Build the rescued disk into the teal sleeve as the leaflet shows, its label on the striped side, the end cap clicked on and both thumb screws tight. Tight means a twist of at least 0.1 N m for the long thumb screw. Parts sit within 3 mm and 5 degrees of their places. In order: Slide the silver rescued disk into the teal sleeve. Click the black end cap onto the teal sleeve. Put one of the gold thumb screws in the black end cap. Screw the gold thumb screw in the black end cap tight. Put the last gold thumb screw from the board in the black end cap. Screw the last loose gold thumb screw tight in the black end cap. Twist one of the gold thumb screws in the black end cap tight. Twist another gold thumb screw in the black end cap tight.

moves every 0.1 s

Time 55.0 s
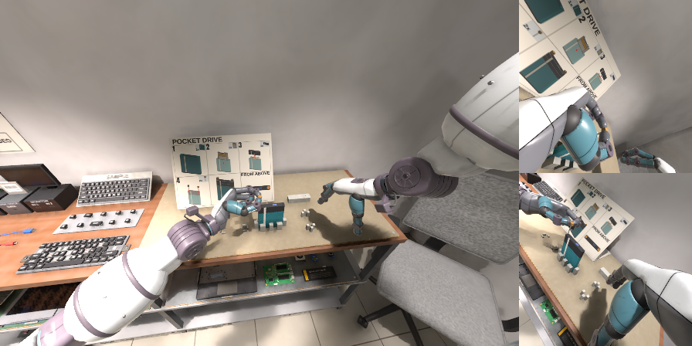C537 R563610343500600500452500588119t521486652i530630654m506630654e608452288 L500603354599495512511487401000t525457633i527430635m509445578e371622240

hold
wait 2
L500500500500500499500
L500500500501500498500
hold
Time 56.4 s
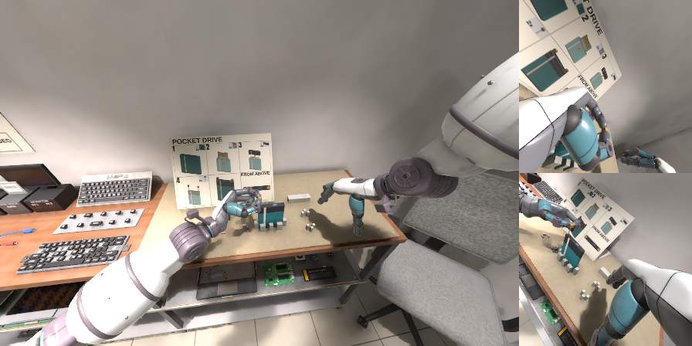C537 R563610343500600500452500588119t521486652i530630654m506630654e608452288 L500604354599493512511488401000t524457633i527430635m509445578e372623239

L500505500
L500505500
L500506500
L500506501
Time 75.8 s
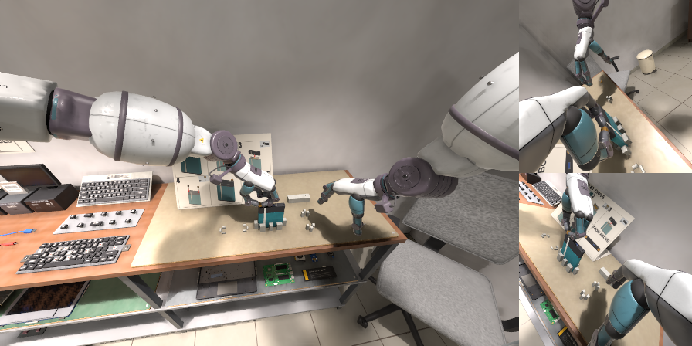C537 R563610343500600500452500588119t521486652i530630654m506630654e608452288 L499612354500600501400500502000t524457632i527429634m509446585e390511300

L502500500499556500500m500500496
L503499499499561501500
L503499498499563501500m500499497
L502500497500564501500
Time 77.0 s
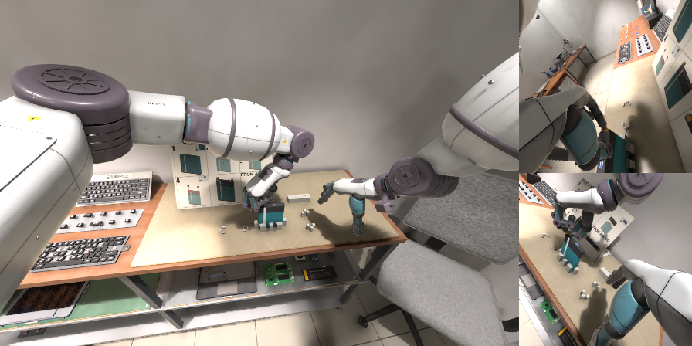C537 R563610343500600500452500588119t521486652i530630654m506630654e608452288 L499612352502600499585499552000t524457633i527429635m509445579e431521318

L498500499501526501500t501496498i501504498
L500499500501499501500t500499500i500501500
L501500501501472501500t500501500i500499500
L502500501500452500500e498514502
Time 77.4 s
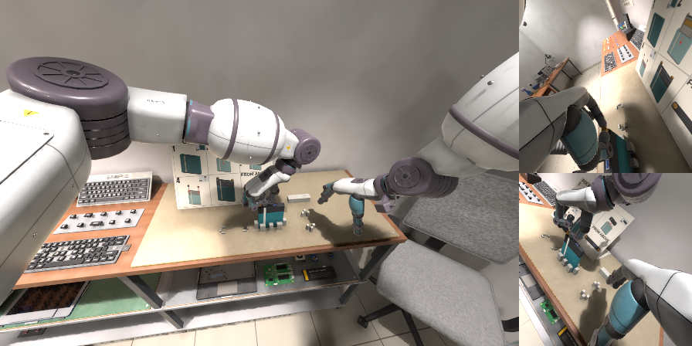C537 R563610343500600500452500588119t521486652i530630654m506630654e608452288 L499612352500600500588500547001t524458633i527428635m509445579e431521318

L502500502500441500500t500501499i500499499
L501500502500437500500i500499500
L500500502499436500500t500503500i499496500
L500500502499436499500e462509492
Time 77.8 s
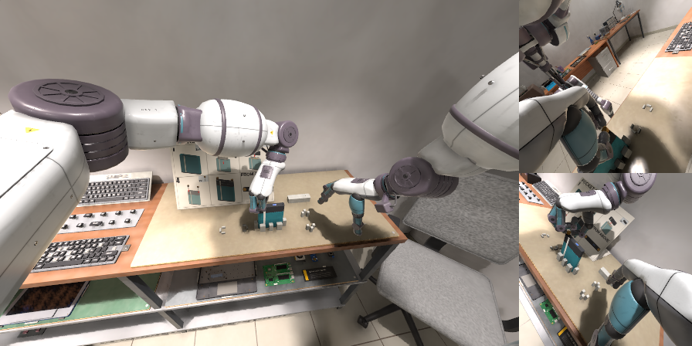C537 R563610343500600500452500588119t521486652i530630654m506630654e608452288 L499612352499600501535499594003t524459632i527427634m509445579e425527318

L499500503500436498500t501503500i500498500
L499499503500436498500t500501500
L499499502500436498500i500499500m500501505
L498499502500436498500m500500507e442487473
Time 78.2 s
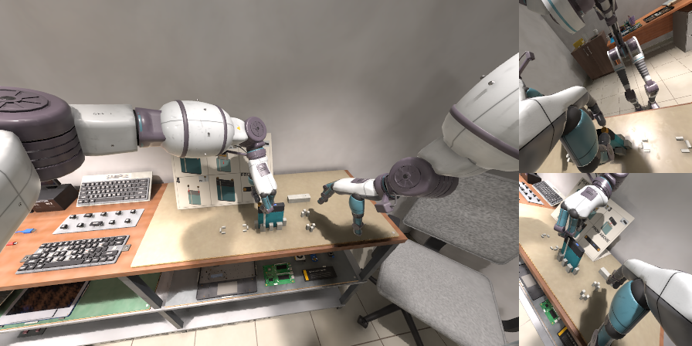C537 R563610343500600500452500588119t521486652i530630654m506630654e609452288 L500612354498600500440498580007t524462632i527423635m509445581e406527311

L498499502500437498500t500499501m500500507
L498499501501439497500i500499501m500500507
L498499500501444497500m500500506
L498498500501454498500
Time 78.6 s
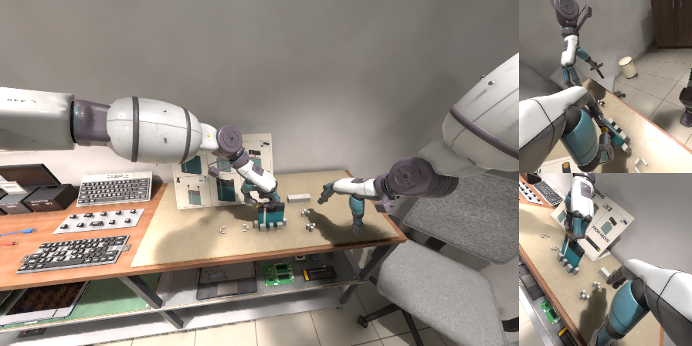C537 R563610343500600500452500588119t521486652i530630654m506630654e609452288 L499612354498600499400498508007t524461633i527422635m509446590e391513301

L499498500501467498500m500500502
L500499500501482498500
hold
hold
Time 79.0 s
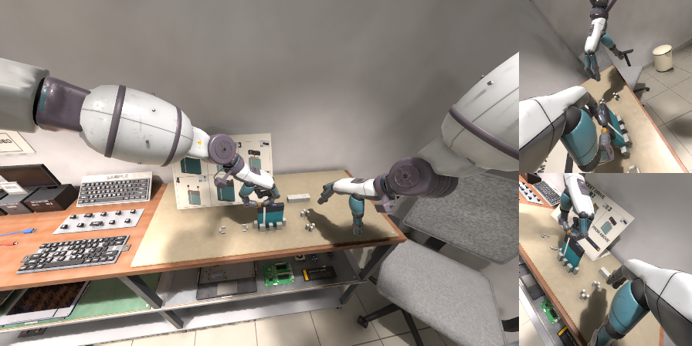C537 R563610343500600500452500588119t521486652i530630654m506630654e608452288 L498612355500600499403500477007t524461633i527422636m509446592e391501298

hold
L500500500501500500500i500501500
L501500499501502501500t500496500i500504500
L502500499500512501500t500495500i500505500
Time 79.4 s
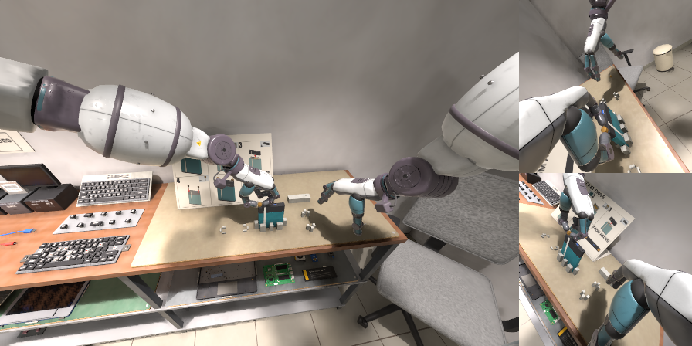C537 R563610343500600500452500588119t521486652i530630654m506630654e608452288 L499612354500600500402500478005t524460633i527423636m509446592e392500297

L502500500500525500500i500505500
L501502501500540500500t500501499i500501499e495557515
L501502501500552500500t501499498i501502498m500500499
L503501499499559500500t501495497i501505497m500500496
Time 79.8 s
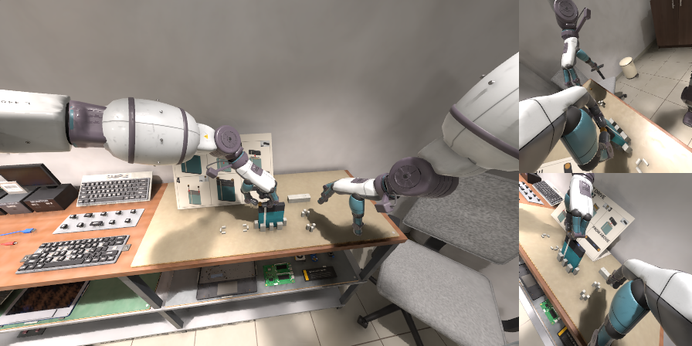C537 R563609343500600500452500588119t521486652i530630654m506630654e609452288 L499612354500600501404500528002t524458633i527427635m509446592e391519303

L504500498499562501500t501492497i501507497e546530529
L504499497499564502500m500500496e556516528
L503499497499564502500t500492497i501507497m500500496e561507526
L501500497499564502500i501508497m500500496
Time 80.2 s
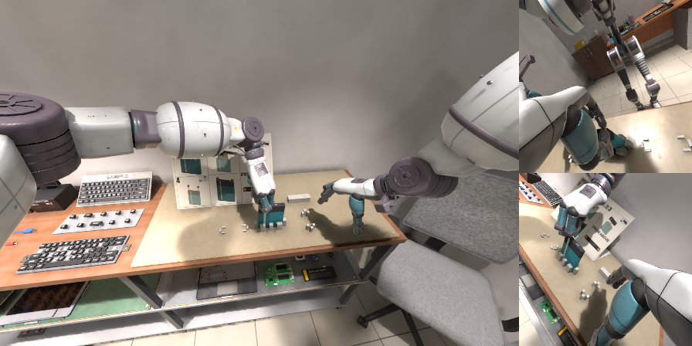C537 R563610343500600500452500588119t521486652i530630654m506630654e608452288 L499612353502600501459500591000t525456632i527428635m509446587e409529313

L500501498500564502500m500500496
L500501498501564502500m500500496e548491512
L500500498501564503500
L500500497501564503500m500500497
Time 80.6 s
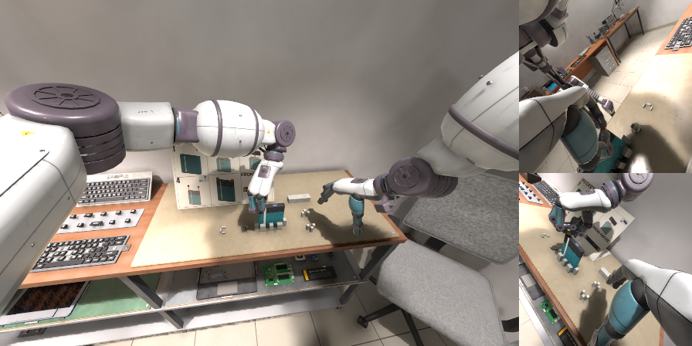C537 R563610343500600500452500588119t521486652i530630654m506630654e608452288 L499612353502600500545499589000t525456633i527428635m509446582e426527318

L499500498501564503500e520479501
L499500499501555502500i502508496m500499498e514472498
L499500499501541502500t500494497i501507496
L499500500501514501500t500497499i500503499
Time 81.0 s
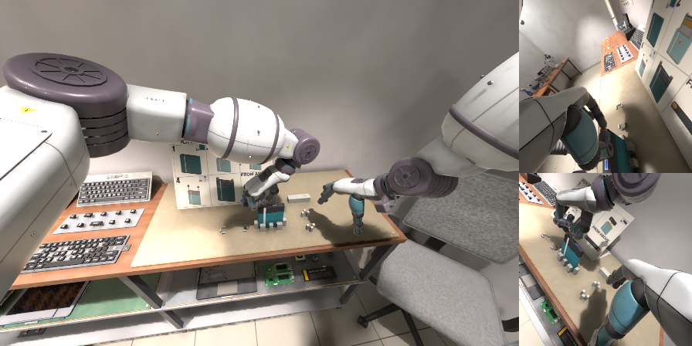C537 R563610343500600500452500588119t521486652i530630654m506630654e608452288 L498612352501600500594499535000t525456633i527428635m509445579e431518318

L500501500501488501500t500501500i499500500m500501501e503502501
L501500501500463500500i500499500
L502500502500447500500i500499500
L502501502500438499500t500501500i500499500e487518501
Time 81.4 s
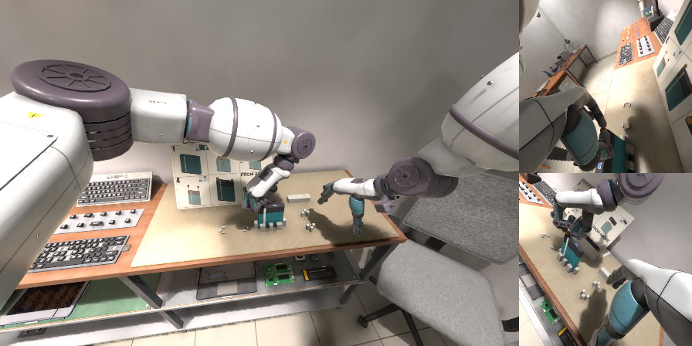C537 R563610343500600500452500588119t521486652i530630654m506630654e608452288 L499612352500600501573499568001t525458633i527427635m509446580e431522318

L502500502500436499500t500502500i499498500
L501499502499436499500t500504500i499496500
L501499502499437499500
L499500503499436499500m500500502e451502486
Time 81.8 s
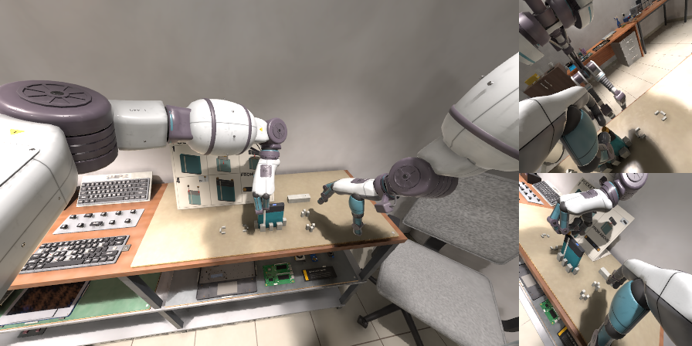C537 R563610343500600500452500588119t521486652i530630654m506630654e608452288 L500612353499600501493499600006t525461633i526423636m509446580e420527316

L498500503500436498500t500500501m500500507
L498499503500436498500m500500508
L498499501501437498500m500500508
L498498501501438497500m500500506e451471470
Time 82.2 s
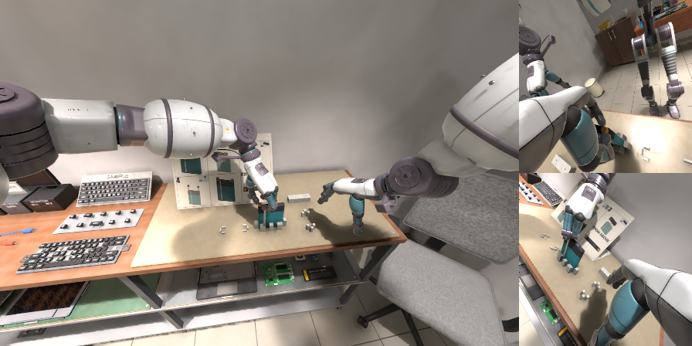C537 R563610343500600500452500588119t521486652i530630654m506630654e609452288 L500612354497600500418498558007t525461634i526423636m509446589e400522308

L498499501501440497500
L498498501501448497500
L498498500501458498500
L499499500501473498500t500496500i501504500
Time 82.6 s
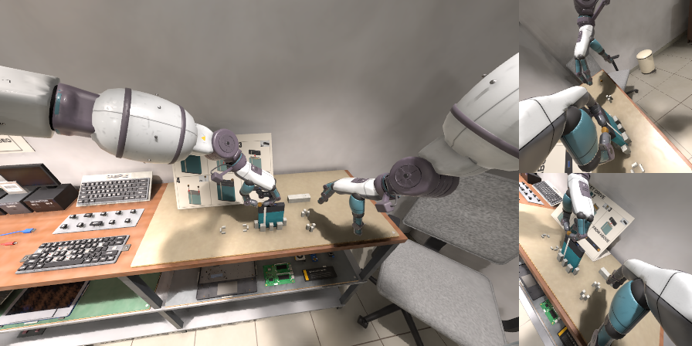C537 R563609343500600500452500588119t521486652i530630654m506630654e609452288 L499612355499600499400499495006t525461634i526423635m509446592e393503299

L499500500501488499500t500495500i501505500
Lt500499500i501505500
L499500501501500500500t500500499i500500499
Lt500497498i500502498m500500499
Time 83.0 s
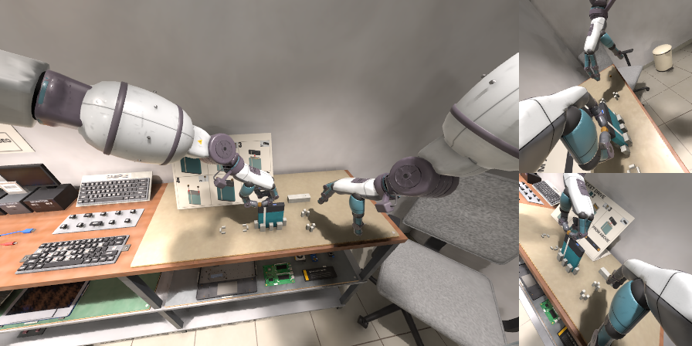C537 R563609343500600500452500588119t521486652i530630654m506630654e608452288 L499612354500600499403500478002t525459634i527427635m509446592e394498297

L501499500t501493497i501505497m500500496
Lt500492497i501507497
Lm500500496
L500500500500508500500t501492497i501507497m500500496
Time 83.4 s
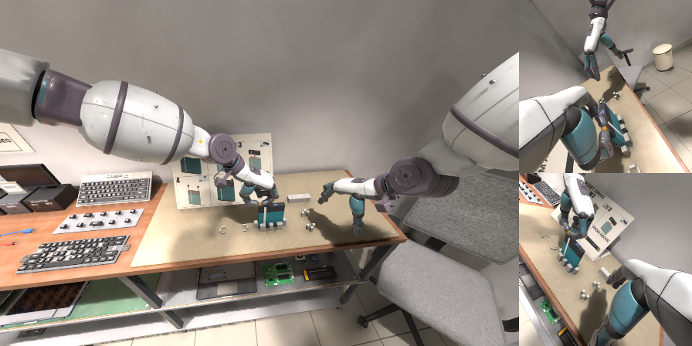C537 R563609343500600500452500588119t521486652i530630654m506630654e608452288 L499612355500600500403500478000t524456633i527428634m509446588e394497297

L501500500500520500500m500500496
L501501500500534500500i501508497m500500496
L501501500500547500500m500500496
L501501500499556500500
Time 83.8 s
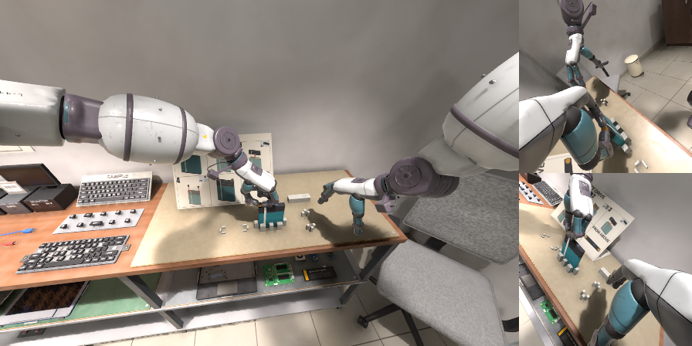C537 R563609343500600500452500588119t521486652i530630654m506630654e608452288 L499612354500600501401500511000t524456633i527429635m509446583e391515302

L503500499499561501500m500499497
L503500498499563501500e553522529
L503500497499564501500
L502500497500564502500m500499499
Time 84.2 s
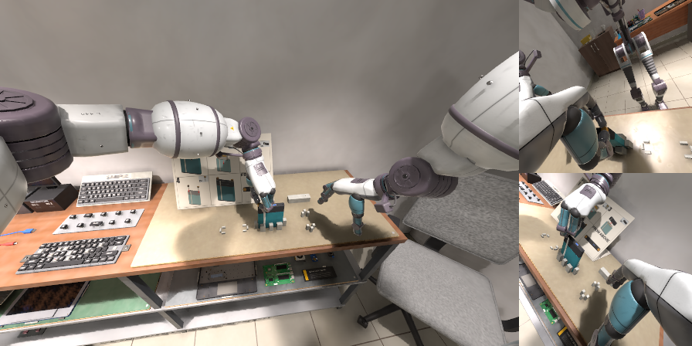C537 R563610343500600500452500588119t521486652i530630654m506630654e608452288 L499612354502600501451500587000t524456633i527429635m509445580e407527312

L501500497500564502500
L499500497500564503500e550492513
L499500497500564503500
L499500497501564503500
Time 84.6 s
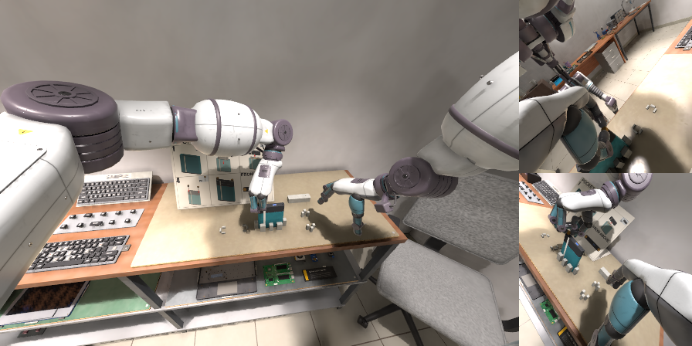C537 R563610343500600499452501588119t521486652i530630654m506630654e608452288 L499612352502600500537499593000t524456633i527429635m509444579e426526318

L498500498501564502500e522480501
L497499499501559502500
L497499500501547502500
L499500499501526501500t501495498i501504498
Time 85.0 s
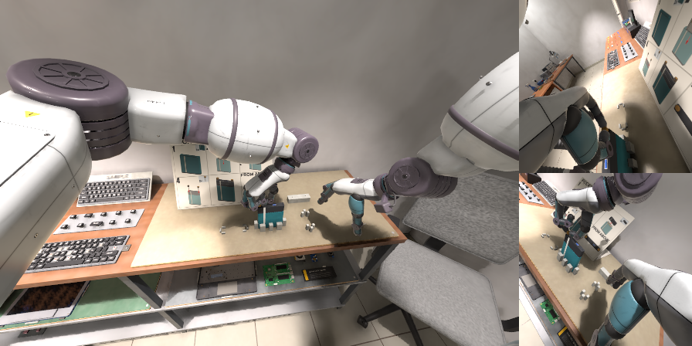C537 R563610343500600500452500588119t521486652i530630654m506630654e608452289 L498612352501600500590499545000t524456633i527429635m509444579e431520318

L500500500501498501500t500499500i500501500
L500500501501472500500t500501500i500499500
L501500502500452500500e497515502
L501500502500441500500t501501499i500499499
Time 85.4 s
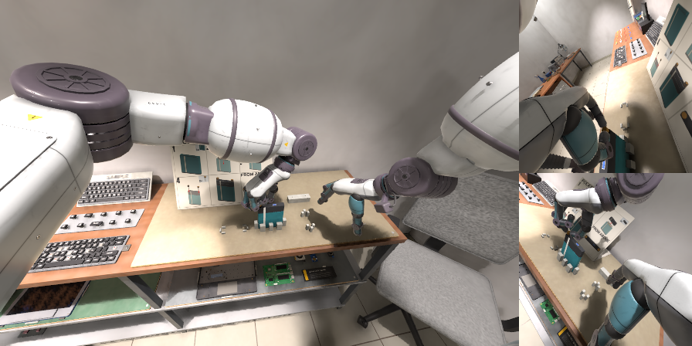C537 R563610343500600500452500588119t521486652i530630654m506630654e608452288 L499612352500600501578499562002t524458634i527428635m509444579e431522318

L501500502499437500500i500499499
L501500502499436499500t500504500i499496500e471514496
L500500502499436499500t500504500
L499500502500436499500t500503500
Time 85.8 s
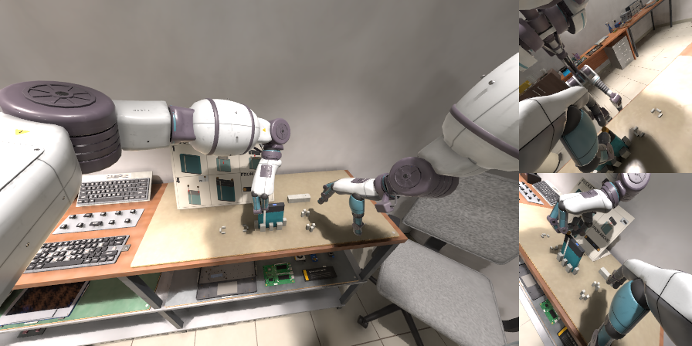C537 R563609343500600500452500588119t521486652i530630654m506630654e608452288 L500612353499600501502499600007t524461633i526424635m509444579e421527317

L499500502500436498500t501500500i500499500m500501506
L499500502500436498500t500499500i500499500m500502509e442494477
L499499502500436498500m500502509
L498498502501437498500m499500507
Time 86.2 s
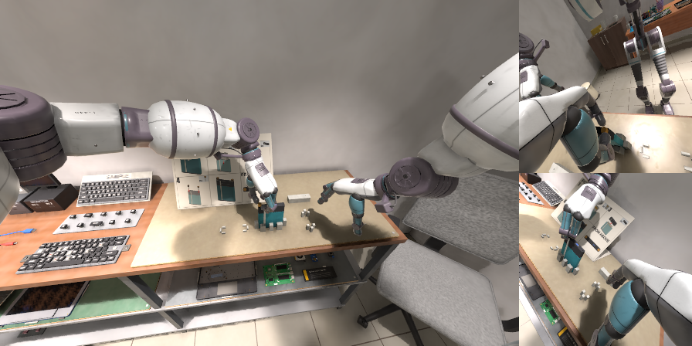C537 R563610343500600500452500588119t521486652i530630654m506630654e609452288 L500612354497600500424498565007t524461633i526423635m509446588e401524309

L498500501501439497500e457465470
L498499501501444497500m500499503
L498498500501454497500
L499498500501467498500m500500501
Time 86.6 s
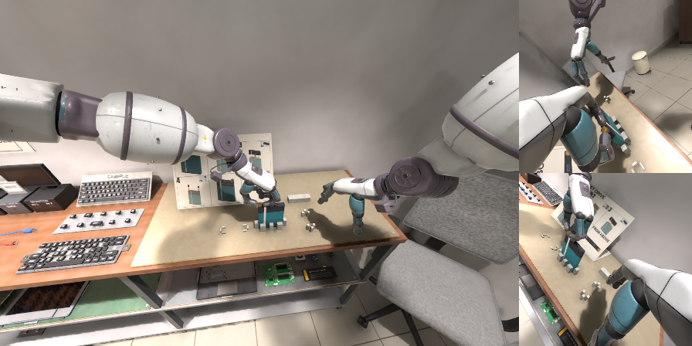C537 R563609343500600500452500588119t521486652i530630654m506630654e609452288 L499612355499600499400498493007t524461633i526422635m509445592e391507300

L499499500501482498500
hold
hold
L499500500501500500500
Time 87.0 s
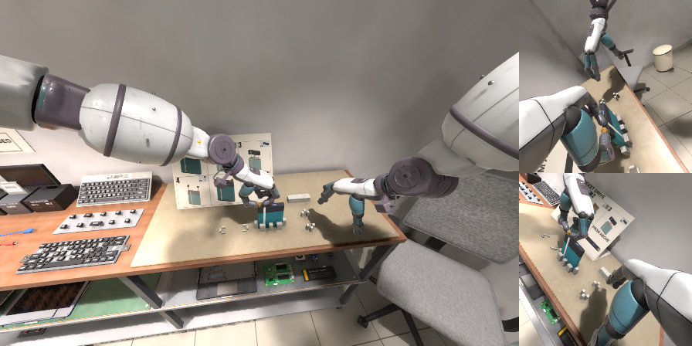C537 R563610343500600500452500588119t521486652i530630654m506630654e608452288 L499612354500600499403500477007t524461633i526422635m508446593e392500297

hold
hold
hold
hold
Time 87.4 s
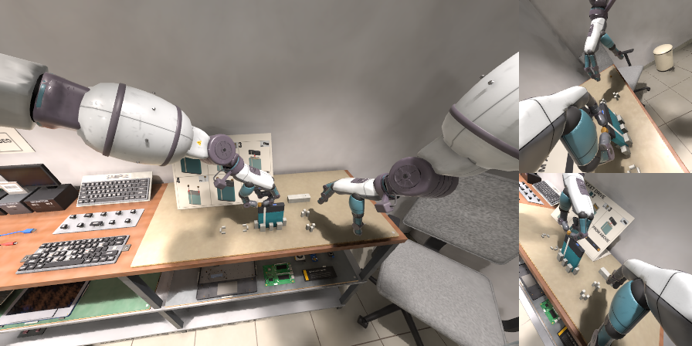C537 R563610343500600500452500588119t521486652i530630654m506630654e608452288 L499612354500600500403500477007t524461633i526422635m508446593e393499297

Lt500498500i500502500
L500501501500502500500t500495500i501505500
L501501500500513500500
L501500500500525500500t500500501i501505500
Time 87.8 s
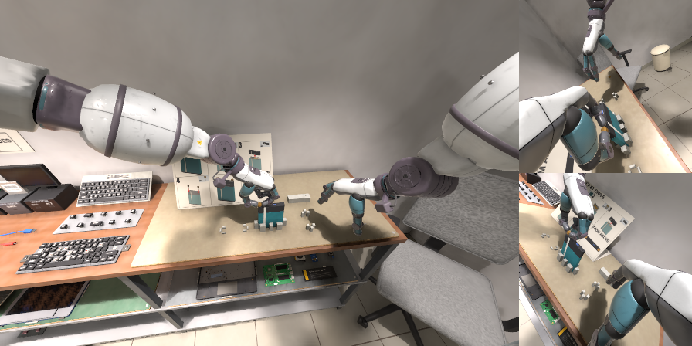C537 R563610343500600500452500588119t521486652i530630654m506630654e608452288 L499612355500600500401500484002t524458633i527426635m508446593e391502298

L501501500500540500500t500501500i500500499
L502501500499551501500t500497498i500502498m500500498
L503501499499559501500t501493497i501505497m500501496
L504500498499562501500t501493497i501507497
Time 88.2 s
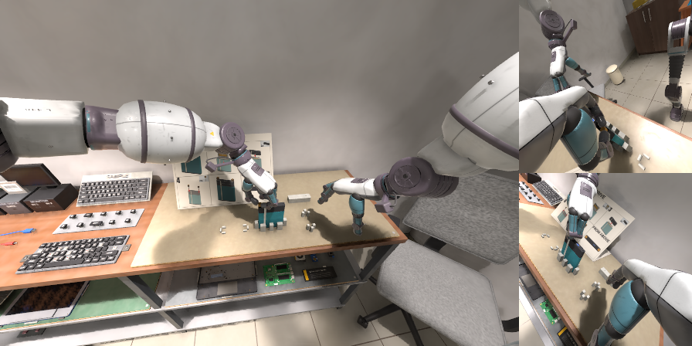C537 R563609343500600500452500588119t521486652i530630654m506630654e609452288 L499612354500600501407499537000t524457632i527427634m508446591e394523305

L504500498499564501500t501493497i501508497m500500496e557518529
L503500497499564501500t500493497m500500496e561508526
L502500497500564502500m500500496
L501500497500564502500t500492497i501508497m500500496
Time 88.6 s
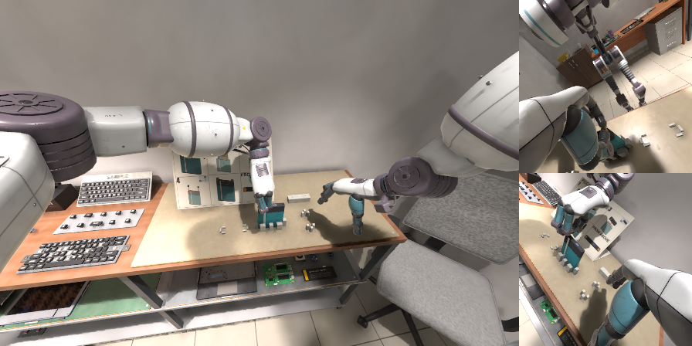C537 R563610343500600500452500588119t521486652i530630654m506630654e608452289 L499612353502600501469500595000t525457632i527429635m508446586e414529315

L500500498500565502500m500500496
L500500498500564503500e541486508
L499500498501564503500m500499497
L499500498501563502500
